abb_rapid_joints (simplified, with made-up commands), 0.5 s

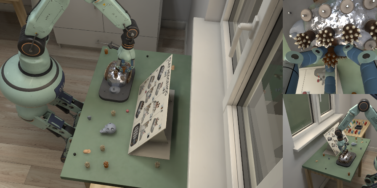R joints -13 21 113 -10 45 -26, 376 73 110, -13 -11 -98, 67 72 -17, 13, tips 0 -13 147, 15 8 147, -12 8 146. Torso joints 205. Base. Camera 583 -963 1210, -7 62 -78, 99 13 2
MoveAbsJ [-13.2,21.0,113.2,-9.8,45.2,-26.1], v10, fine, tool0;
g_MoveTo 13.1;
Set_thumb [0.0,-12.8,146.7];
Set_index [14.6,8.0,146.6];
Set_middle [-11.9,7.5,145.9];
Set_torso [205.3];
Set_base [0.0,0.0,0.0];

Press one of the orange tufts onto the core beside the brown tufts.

MoveAbsJ [-13.1,21.8,113.5,-10.2,43.7,-25.7], v20, fine, tool0;
g_MoveTo 0.0;
Set_thumb [1.0,4.6,137.1];
Set_index [-11.3,-5.1,128.5];
Set_middle [10.4,-3.0,131.5];
